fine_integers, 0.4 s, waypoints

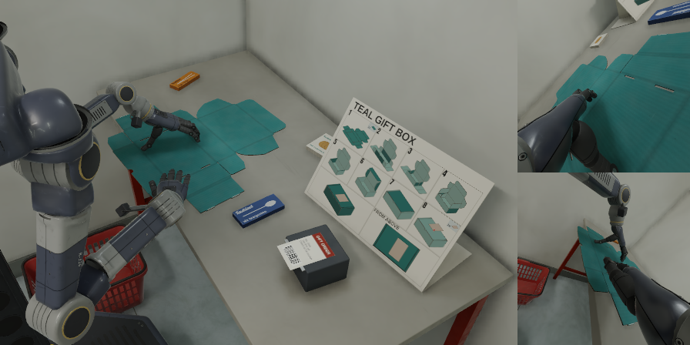R 337 -31 827, 16 24 -96, 52 81 29, 28, tips 55 104 74, 26 141 101, 4 153 102, -18 145 97, -40 123 85. L 486 210 815, 1 -1 -100, -92 39 -1, 96, tips 15 36 106, 22 -131 106, 4 -132 107, -13 -133 104, -31 -125 83. Base. Camera -60 -914 1774, 47 59 -66, 78 -62 0
33732,-3141,82650,8503,29072,4300,2820,5503,10377,7425,2607,14055,10069,439,15340,10213,-1782,14469,9718,-4016,12324,8510,48625,20981,81472,-17355,26180,-200,9600,1513,3612,10624,2154,-13106,10630,370,-13214,10735,-1261,-13251,10373,-3075,-12522,8311,0,0,0

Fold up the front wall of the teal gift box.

28856,1099,82040,9874,28385,4507,2861,5522,10379,7433,2708,14304,9733,453,15282,10235,-1746,14465,9789,-3949,12278,8577,48430,20920,81433,-13787,28260,-309,9600,1447,3667,10594,2124,-13025,10701,361,-13154,10759,-1243,-13193,10404,-3052,-12531,8302,-23,-20,-2
